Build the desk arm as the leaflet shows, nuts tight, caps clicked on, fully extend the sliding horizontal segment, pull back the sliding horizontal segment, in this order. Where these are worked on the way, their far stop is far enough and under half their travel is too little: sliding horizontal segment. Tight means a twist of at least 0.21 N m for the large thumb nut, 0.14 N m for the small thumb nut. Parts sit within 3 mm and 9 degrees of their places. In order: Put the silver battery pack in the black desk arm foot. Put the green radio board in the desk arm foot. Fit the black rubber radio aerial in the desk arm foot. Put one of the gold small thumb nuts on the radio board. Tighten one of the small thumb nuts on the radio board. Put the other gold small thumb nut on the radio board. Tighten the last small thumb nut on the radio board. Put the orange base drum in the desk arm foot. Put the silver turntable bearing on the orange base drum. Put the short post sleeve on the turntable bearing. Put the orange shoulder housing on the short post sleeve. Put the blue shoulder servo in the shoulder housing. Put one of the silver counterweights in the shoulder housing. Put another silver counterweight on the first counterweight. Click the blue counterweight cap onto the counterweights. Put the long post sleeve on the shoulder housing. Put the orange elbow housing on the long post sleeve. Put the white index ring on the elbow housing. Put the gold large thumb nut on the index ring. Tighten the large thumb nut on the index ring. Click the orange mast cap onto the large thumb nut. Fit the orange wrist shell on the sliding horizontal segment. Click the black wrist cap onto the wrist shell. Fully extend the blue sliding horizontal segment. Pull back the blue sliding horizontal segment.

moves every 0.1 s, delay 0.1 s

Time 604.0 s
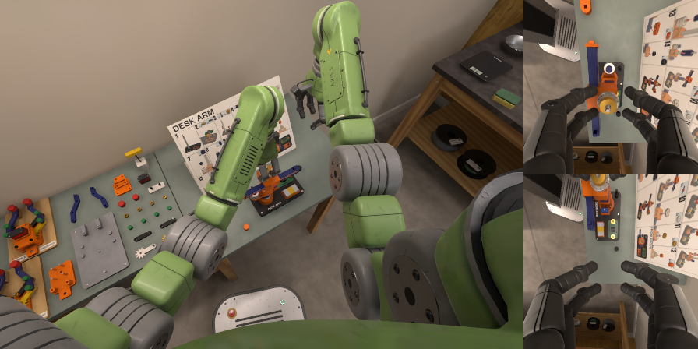C560 R531640374500600496447503585034t519474646i518524645m482524645r482476645e540596302 L495660347500600502452498588037t519527646i518474646m482474646r482526646e466623278

R455496470502493497500t500497501i500505501 L444482493
R457496468504493497500 L442481496
R458501467504493498500 L441484496
R460506465503493500500e490521475 L439488498
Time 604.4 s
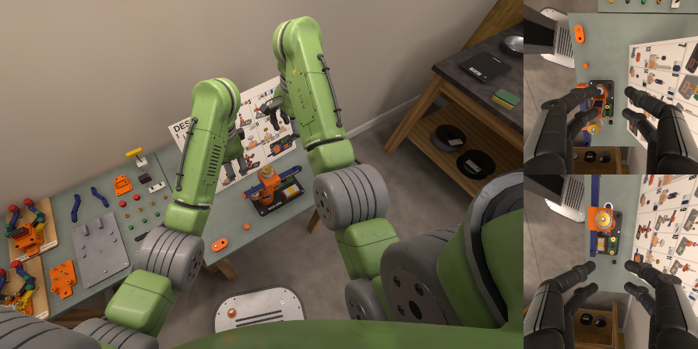C560 R514639362504600501439501579041t519471647i518528646m482529646r482471646e534599292 L472653346501600502452498588037t519527646i518474646m482474646r482526646e456619274

R463511463503493501500 L438492499
R465516462503494502500 L438496499
R467519462503494503500 L439498498
R468522461502494503500 L442501497
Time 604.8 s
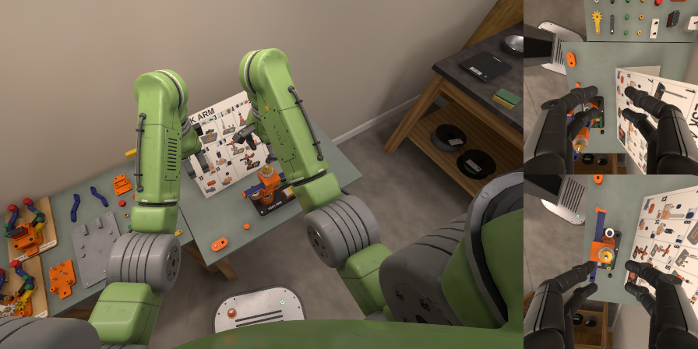C560 R499644347501600507432496573042t519471647i518529646m482529646r482471646e532609280 L447650345501600502452499588037t519527646i518474646m482474646r482526646e448615272

R470523462502494502500e502521476 L446500498
R472527465503494501500 L457500498
R476533469503494500500 L468500497
R481540474503494498500 L483500498
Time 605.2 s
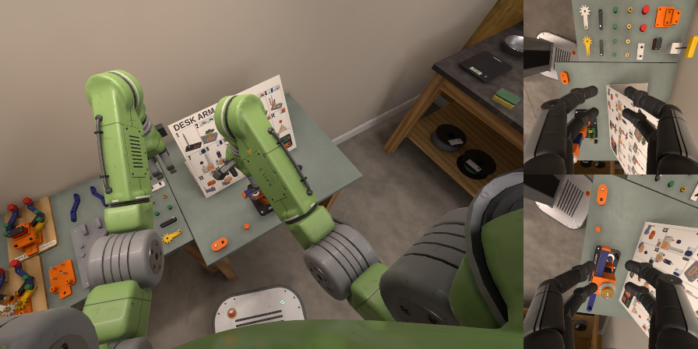C560 R487655333500599511426492567042t519471647i518529646m482529646r482471646e534618271 L429650345501600502452499588037t519527646i518474646m482474646r482526646e442614272

R486544478504494496500
R493548482504493495500e506519486
R499550486504492495500
R503551489504490495500
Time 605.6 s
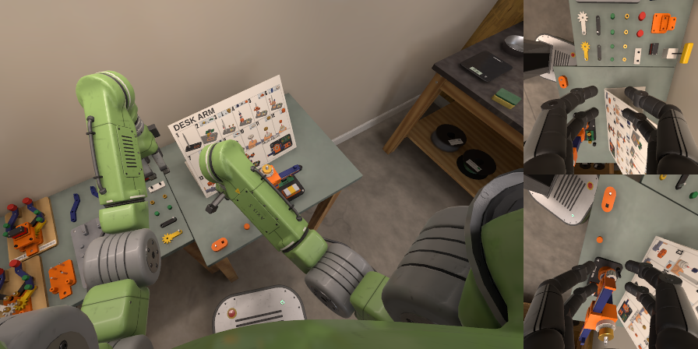C560 R483675326506598517420495559042t519471647i518529646m482529646r482471646e536627265 L427651345500600502452499588037t519527646i518474646m482474646r482526646e441614272

R505550492504489496500
R508550494504488496500
R510548497504488497500 L500499499
R509540498503489497500
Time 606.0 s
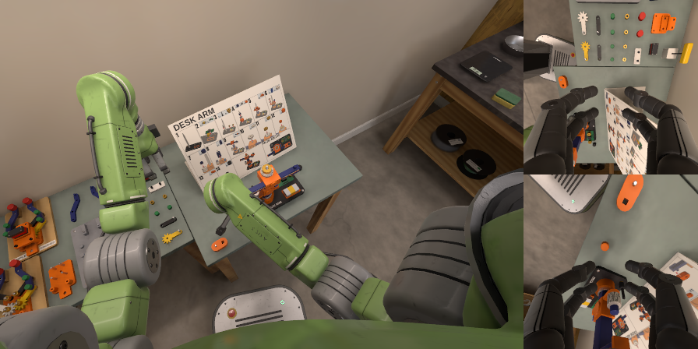C560 R486695324509597523411498545042t519471647i518529646m482529646r482471646e539634261 L427651345500600502452499588037t519527646i518474646m482474646r482526646e441614273

R507529499503492498500
R504516500502495499500
hold
hold
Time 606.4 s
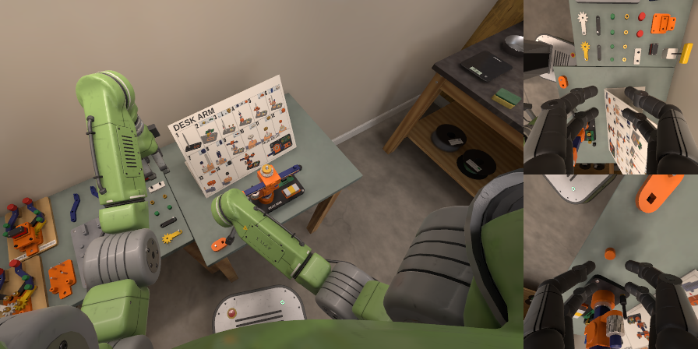C560 R487703324509596526407499538042t519471647i518529646m482529646r482471646e541636260 L427650345500600502452499588037t519527646i518474646m482474646r482526646e441614273

R501499499
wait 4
L501499499
R501500500 L502499499
R502500500
L502499499
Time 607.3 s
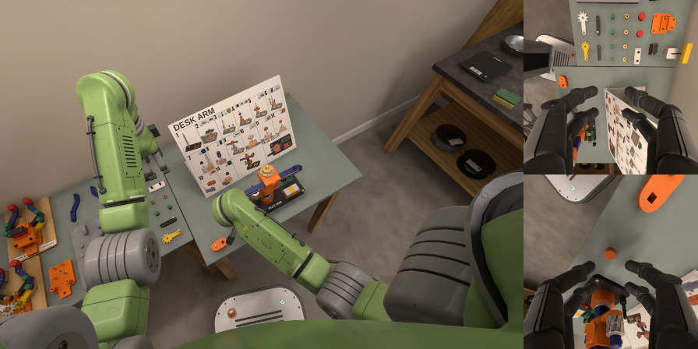C560 R488704324509596526407498538042t519471647i518529646m482529646r482471646e541636260 L427650345500600502452499588037t519527646i518474646m482474646r482526646e441614273

hold
R500499499
R500501499
R500509500
R501519501
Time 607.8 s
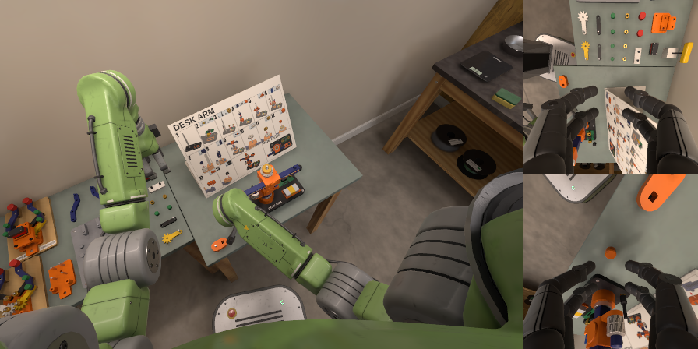C560 R488704324509596526408498538042t519471647i518529646m482529646r482471646e541636260 L427650345500600502452499588037t519527646i518474646m482474646r482526646e441614273

R501522501
R501519500
R501511499
R501504498
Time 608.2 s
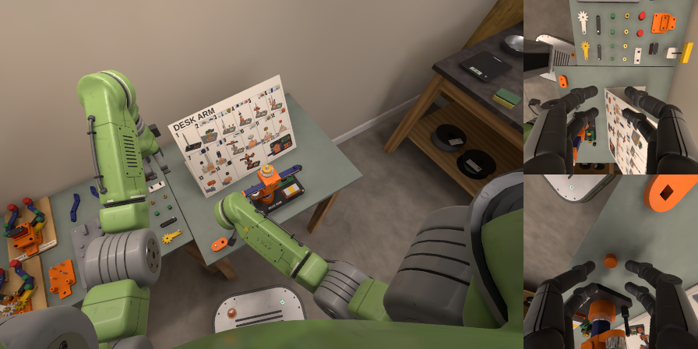C560 R488712325509596526408499538042t519471647i518529646m482529646r482471646e540638261 L428650345500600502452499588037t519527646i518474646m482474646r482526646e442614272

hold
hold
hold
hold
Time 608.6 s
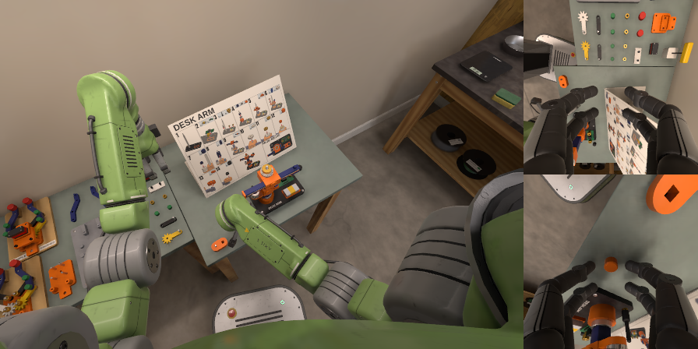C560 R488713325509596526408498538042t519471647i518529646m482529646r482471646e540638261 L428650345500600502452499588037t519527646i518474646m482474646r482526646e441614273

hold
R500500500t500506500i500495500m500495500r500505500
R499500500t500511500i500489500m500489500r500511500
Rt500512500i500488500m500488500r500512500
R500499500t500512500i500488500m500488500r500512500
Rt500505500i500495500m500495500r500505500
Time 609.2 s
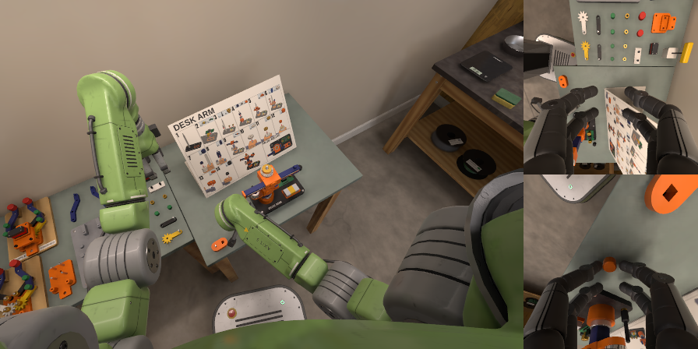C560 R488713325509596526407498538017t519484647i518517647m482517647r482483647e540638261 L428650345500600502452499588037t519527646i518474646m482474646r482526646e442614273

Rt499500500i500500499m500495500r500505500
Rt500504499i500494498m500496499r500504499
Rt500511496i500486495m500489495r500512495
Rt500516493i500479491m500483491r500518491
